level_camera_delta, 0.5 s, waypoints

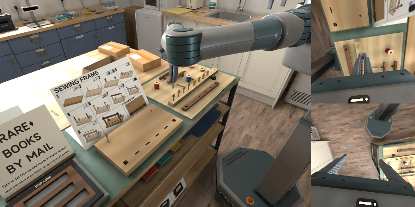R 733 248 1273, 0 100 0, -85 0 -53, 128. L 87 526 880, 1 100 1, -75 0 66, 6. Base. Camera 679, -1 62 79, 100 2 0

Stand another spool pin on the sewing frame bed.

R500500500 L391532390500500501494 B500500500
